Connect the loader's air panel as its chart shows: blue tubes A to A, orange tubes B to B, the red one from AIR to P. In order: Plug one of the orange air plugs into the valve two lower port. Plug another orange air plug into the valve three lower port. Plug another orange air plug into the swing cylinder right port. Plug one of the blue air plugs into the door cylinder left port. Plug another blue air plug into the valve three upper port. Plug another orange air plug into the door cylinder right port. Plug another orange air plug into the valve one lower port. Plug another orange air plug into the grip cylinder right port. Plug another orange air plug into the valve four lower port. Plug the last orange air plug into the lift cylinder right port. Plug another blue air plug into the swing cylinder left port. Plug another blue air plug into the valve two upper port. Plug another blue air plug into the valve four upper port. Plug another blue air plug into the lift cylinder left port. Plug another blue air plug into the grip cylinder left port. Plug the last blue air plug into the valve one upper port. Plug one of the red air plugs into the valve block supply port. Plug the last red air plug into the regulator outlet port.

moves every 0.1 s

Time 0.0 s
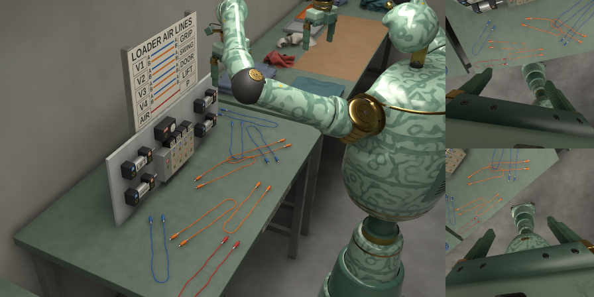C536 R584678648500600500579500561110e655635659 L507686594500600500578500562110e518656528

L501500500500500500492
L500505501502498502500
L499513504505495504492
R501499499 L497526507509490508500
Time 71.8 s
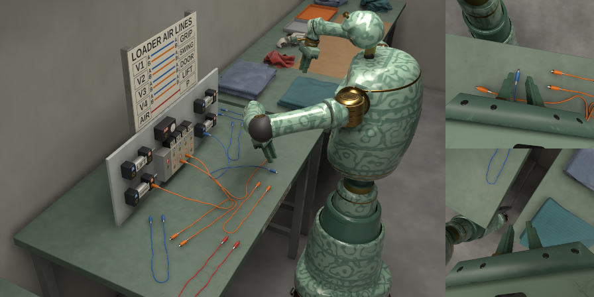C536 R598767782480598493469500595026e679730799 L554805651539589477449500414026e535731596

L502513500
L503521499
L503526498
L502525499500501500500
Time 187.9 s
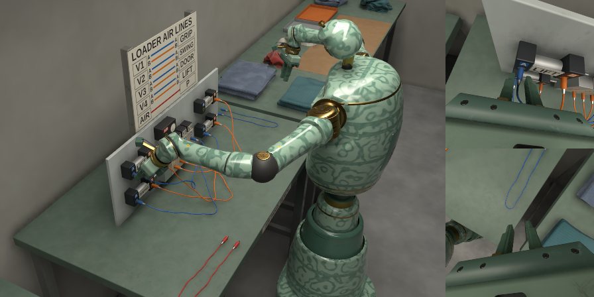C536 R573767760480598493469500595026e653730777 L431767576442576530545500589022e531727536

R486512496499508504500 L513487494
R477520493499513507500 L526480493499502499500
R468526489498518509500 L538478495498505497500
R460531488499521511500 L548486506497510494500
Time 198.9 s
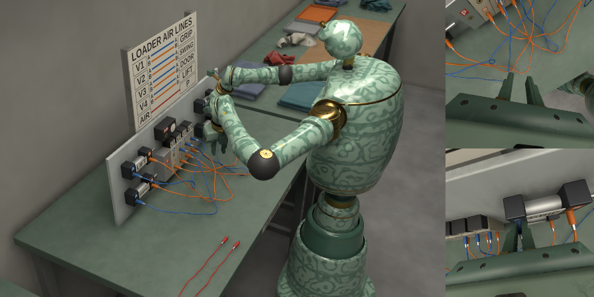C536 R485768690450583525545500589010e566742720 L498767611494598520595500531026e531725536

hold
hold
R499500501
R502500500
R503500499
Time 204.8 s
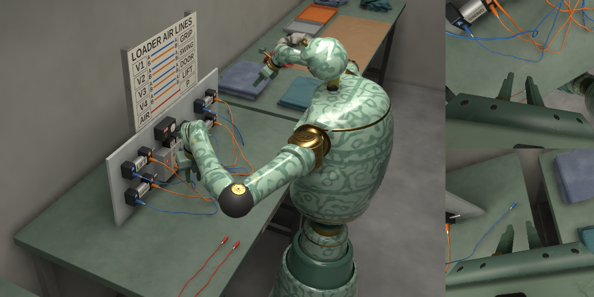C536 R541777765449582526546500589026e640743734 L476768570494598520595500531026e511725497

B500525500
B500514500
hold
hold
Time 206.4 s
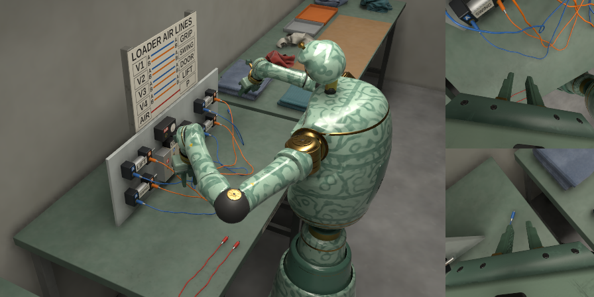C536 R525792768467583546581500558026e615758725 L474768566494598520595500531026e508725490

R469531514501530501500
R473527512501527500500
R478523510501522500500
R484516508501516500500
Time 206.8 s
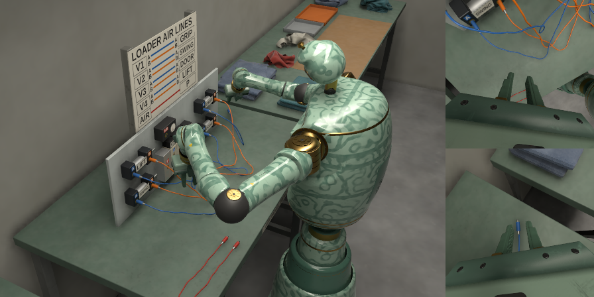C536 R514803773485582555597500526026e592763717 L474768566494598520595500531026e508725490

R490510505501511500500
R496504502
hold
hold
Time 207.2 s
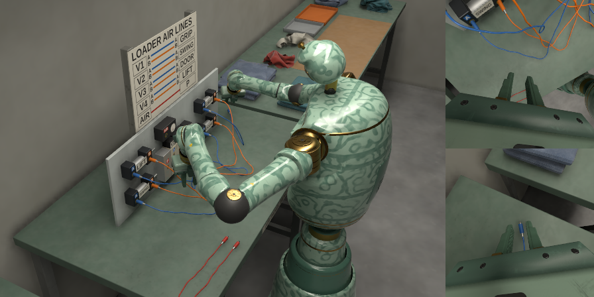C536 R512805774489582556598500520026e585762715 L474768566494598520595500531026e508725490

hold
R500506500
R499512500
R499520500
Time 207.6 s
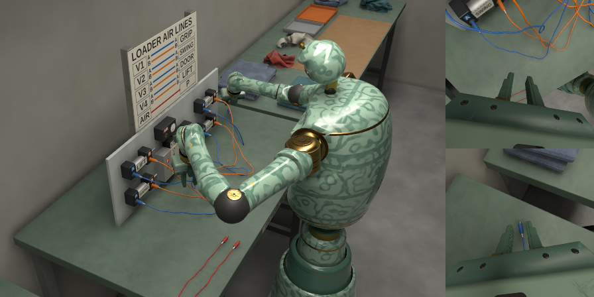C536 R512809774489582556598500520026e585763714 L474768566494598520595500531026e508725490

R498524499
R499523499501500501500
R500518500
R500513500
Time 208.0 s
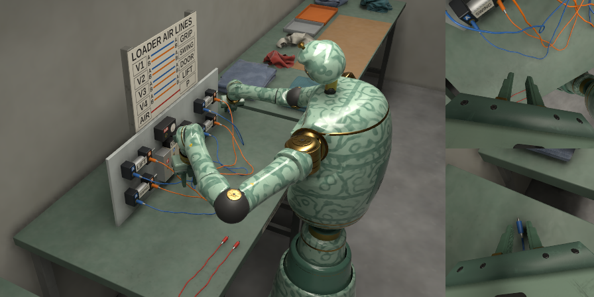C536 R512818774489582557598500519026e583765712 L474768566494598520595500531026e508725490

R500508499
R500504499
hold
hold
hold
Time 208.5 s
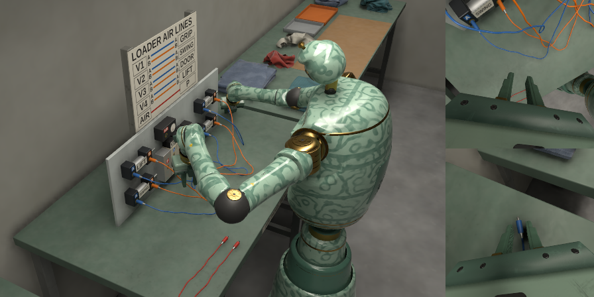C536 R511819774489581557598500519026e583765711 L474768566494598520595500531026e508725490

R501502500499500500492
hold
R500502500499500500492
hold
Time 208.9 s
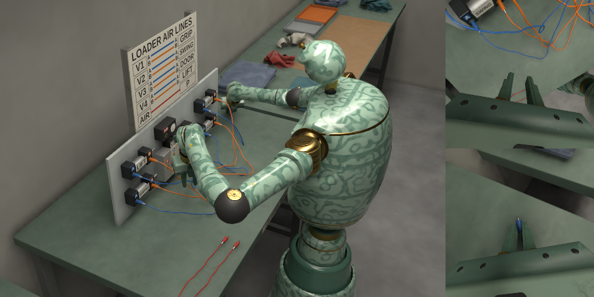C536 R512819774489582557598500519011e583765711 L474768566494598520595500531026e508725490

R500502500500500500495
hold
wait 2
R500502500499500500496
hold
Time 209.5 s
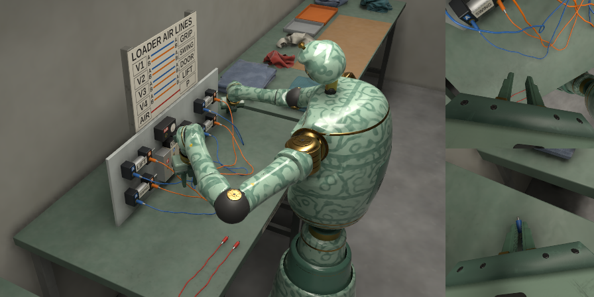C536 R512819774489581557598500519010e583765711 L474768566494598520595500531026e508725490

hold
R500493500
R501482500
R503466499
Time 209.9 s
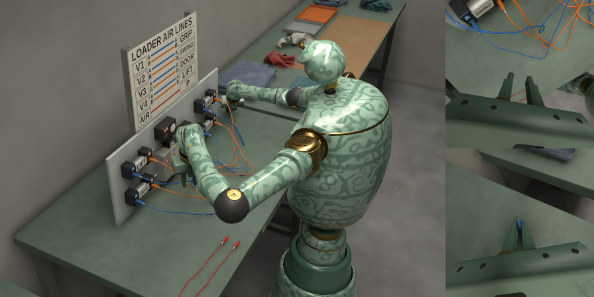C536 R511816774489582556598500519010e583765712 L474768566494598520595500531026e508725490

R508457496e515495511
R525463488e532502514
R542475479500500500500
R549482473500499500500
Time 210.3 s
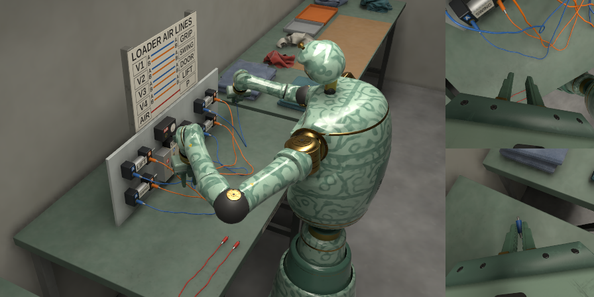C536 R521801768488581557598501520011e597766717 L474768566494598520595500531026e508725490

R546483468500498499500
R533479460499497499500
R519473454499495499500e518501501
R506469452500493498500e501500500
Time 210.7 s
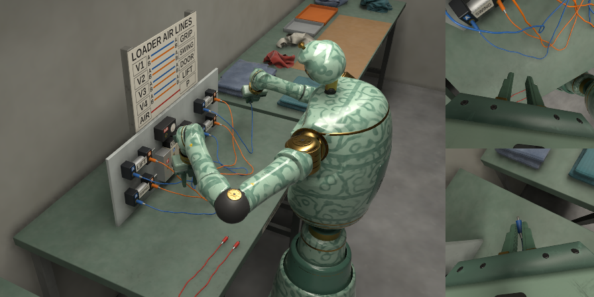C536 R535792752484581556597501525011e613769718 L474768566494598520595500531026e508725490

R497467451500492499500e487501498
R492465450499491499500e482489505
R491465450499491499500e482467518
R490468449500491499500e480451524
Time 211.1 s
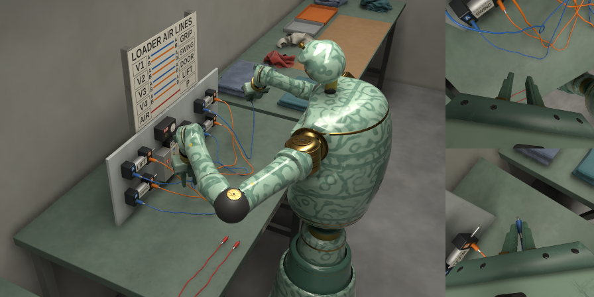C536 R532777731478581554593500538011e607763721 L474768566494598520595500531026e508724490

R488474447499490500500e475447520
R484481446498489500500e468451511
R480488444498489499500e462458503
R477495443499489499500e457463495
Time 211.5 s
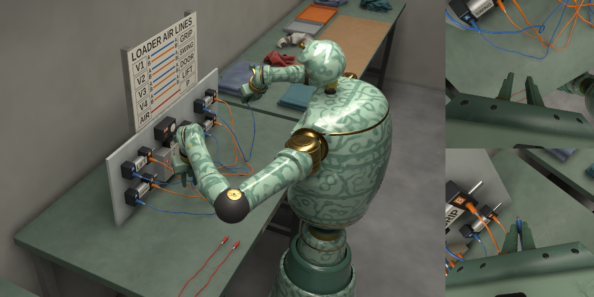C536 R525769708470581550586500551011e594743727 L474768566494598520595500531026e508725490

R474499443499488500500e455466488
R473500444499488500500e455475482
R473500444499488500500e455480476
R472502444499488500500e457489472
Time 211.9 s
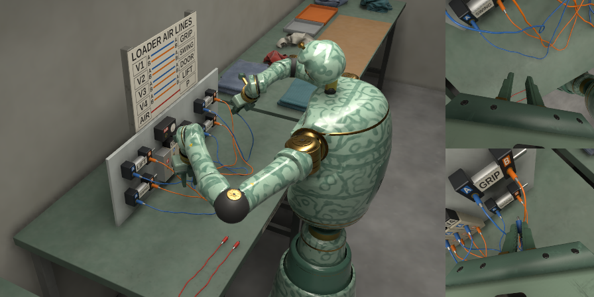C536 R513769685463581545576499565011e574731720 L474768566494598520595500531026e508725490

R471503445499488500500e460500468
R469505446499488500500e463509465
R468507447500488500500e466515462
R466509448500488501500e470520459
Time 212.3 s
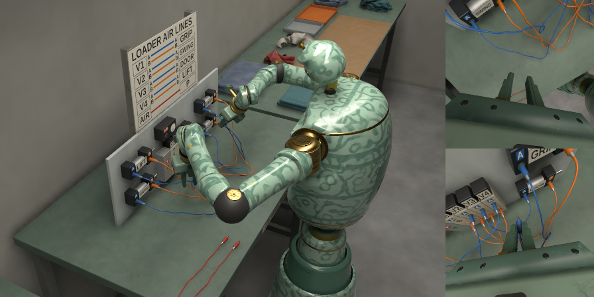C536 R500771662457582538564499577011e558733705 L474768566494598520595500531026e508725490

R464510449499488501500e475522459
R463511451499488501500
R461511455500488501500
R459509468500490502500e488520462
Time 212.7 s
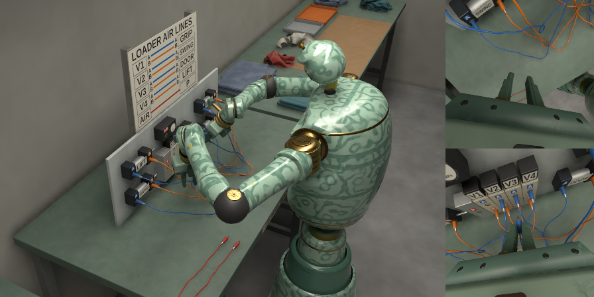C536 R484776642452582530551499586011e548741687 L474768566494598520595500531026e508725490

R459508483499493502500
R469505496
R480502503
R490500504500499501500
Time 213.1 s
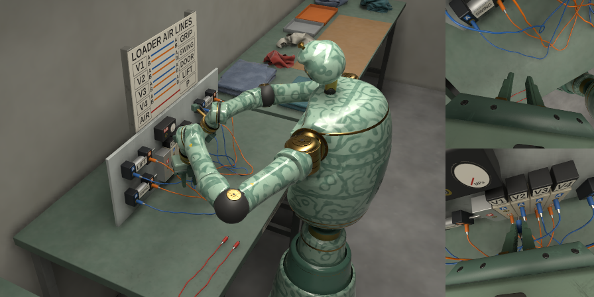C536 R470778639449582526546500589011e545744679 L474768566494598520595500531026e508725490

R496500503
hold
hold
hold
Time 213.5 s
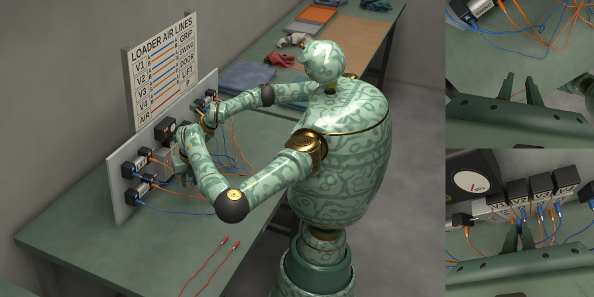C536 R469778640449582526545500589011e545744679 L474768566494598520595500531026e508725490

hold
hold
R497504497
R495509494
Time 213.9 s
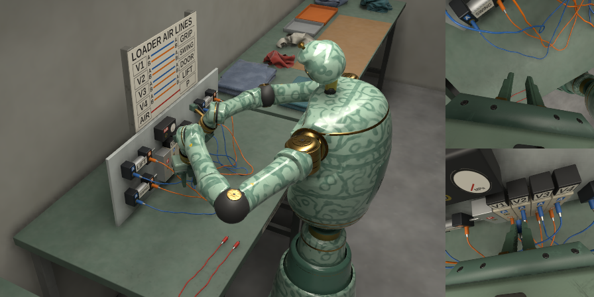C536 R468779639449582526545500589011e545744678 L474768566494598520595500531026e508725490

R493513490500500501500
R492515489
R492515490501500501500
R492513491
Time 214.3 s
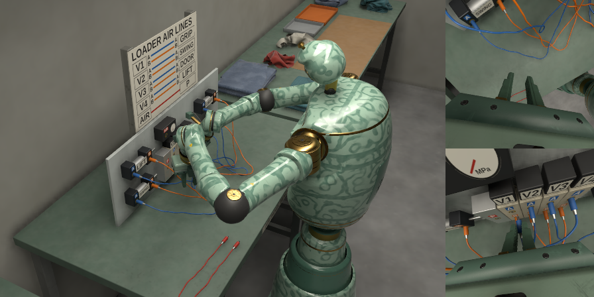C536 R465785635448581527546499589011e544747672 L474768566494598520595500531026e508725490

R492509495
R492504499
R493501502
R494499503
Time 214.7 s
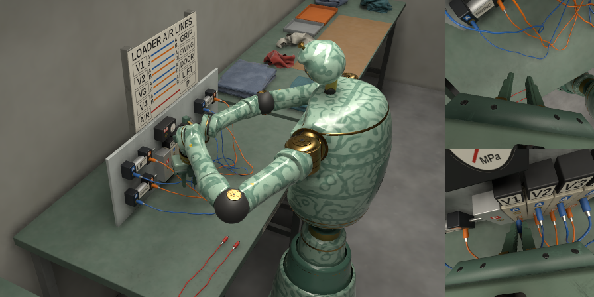C536 R461788634448581527545499589011e543747669 L474768566494598520595500531026e508725490

R493499504
R492499504
R491499505
R489499506
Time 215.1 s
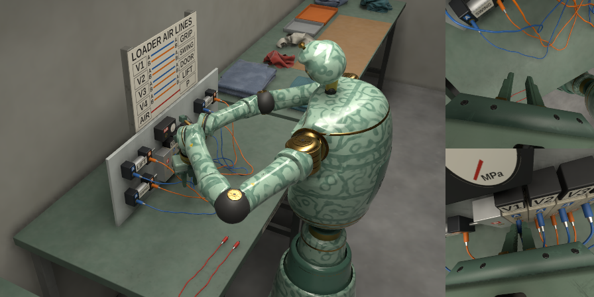C536 R459788636449582527545499589011e543746667 L474767566494598520595500531026e508725490

R489499506
R491499505
hold
hold
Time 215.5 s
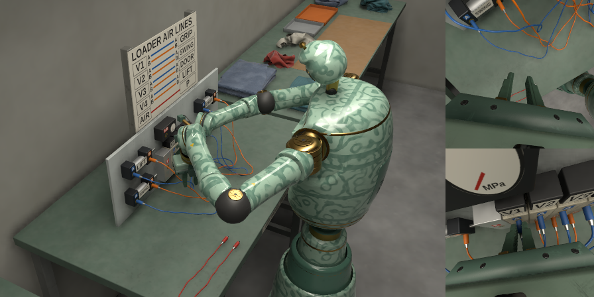C536 R458788636450582526545499589011e543745666 L475767566494598520595500531026e508725490

hold
R497499502
R502499500
R503499499
hold
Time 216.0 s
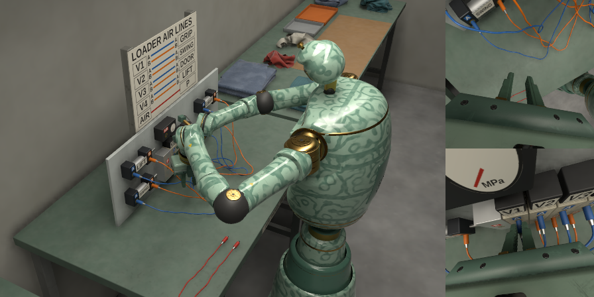C536 R458788636448581527545499589011e543746668 L474768566494598520595499531026e508725490

hold
hold
R502499499500500500511
hold
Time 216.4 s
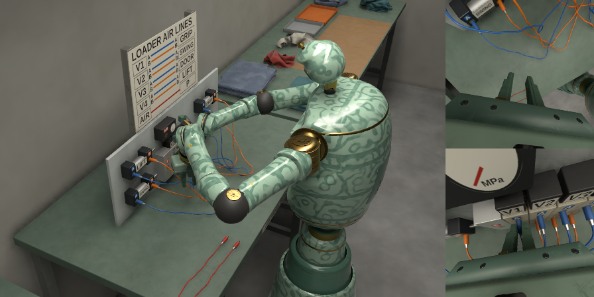C536 R458788636448581527545500589012e543746668 L474768566494598520595500531026e508725490

hold
hold
R501499500 L500501500500501500500
R506493498 L501505500502504501500
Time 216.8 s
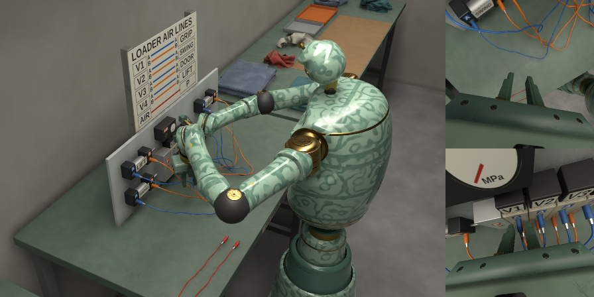C536 R459788636448581527545500589022e543746668 L474768566494598520595500531026e508725490

R513486495 L502511499504509501500
R524478495500499499500e502495516 L506520498507515502500
R533474500499497498500e504494526 L511528496510521502500
R541477512499494497500 L521535491512525501500
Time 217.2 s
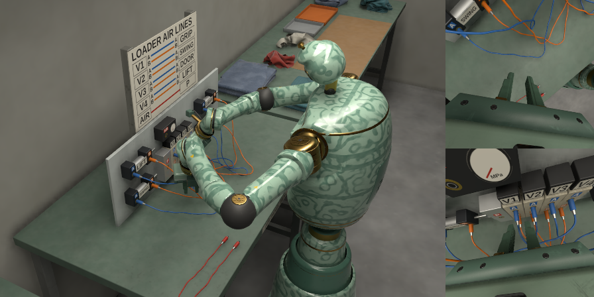C536 R468780634448582525543500590022e544745675 L476776565497595530599500510026e513726486

R546483524498492496504 L531538486513526500500
R548489532498491494500 L538537482512525499500
R548492536499490493500 L543534479511523499500
R545494539499489493500 L545530477509520498500
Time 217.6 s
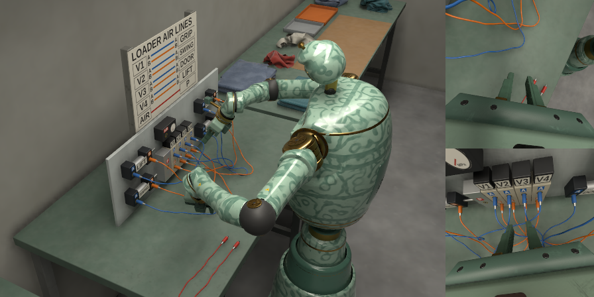C536 R487774646450585516531500595026e554745696 L491792557512589544596500474026e525723478

R543495541499489493500 L546526477508518497500
R541495544499489493500 L543522479507516497500
R539495545499489493500 L538518482505513498500
R538495546500489493500e548499536 L528513486503509498500e511498496
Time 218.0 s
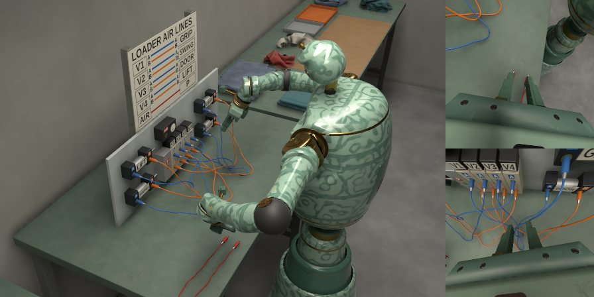C536 R505772664456589506514500599026e572744715 L509802548526583549588500452026e533719474

R537495547500489492500e550498532 L518508491502506499500
R537496548500488492500e552495528 L509503496501504499500
R537495548500488493500e553492524
R538495547501488493500e552491519 L500500500500500500500
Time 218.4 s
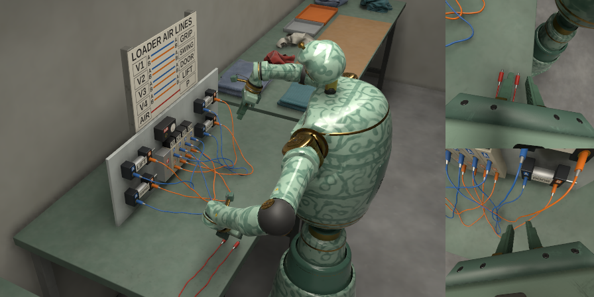C536 R521770683464593499497500600026e594743727 L514804546531582549585500447026e535719473

R539496546501488493500
R541496545501488493500
R541496543501489493500
R538497540501490493500
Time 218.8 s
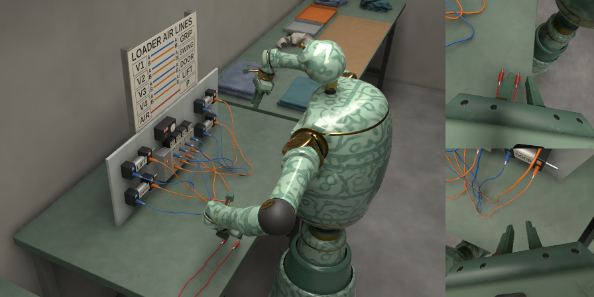C536 R538768702473596495480500598026e616737732 L514804546530582549585500447026e535719473

R533497535501491494500
R525498526501493496500
R517498517501496497500
R509499509501498498500
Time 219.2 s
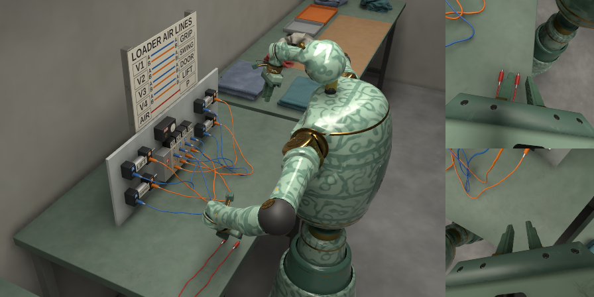C536 R549767713480598493470500595026e629732731 L514804546530582549585500447026e535719473

hold
hold
hold
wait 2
L500500499
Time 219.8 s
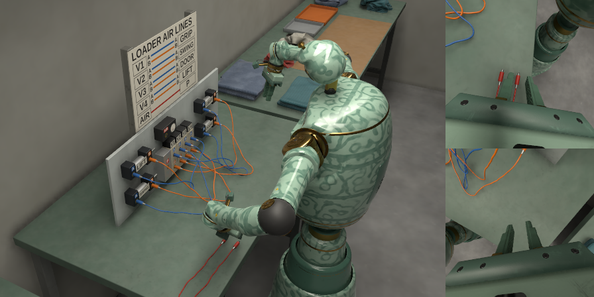C536 R550767714481598494469500595026e629732731 L514804546530582549585500447026e535719473

hold
hold
hold
L500505500
L501512500
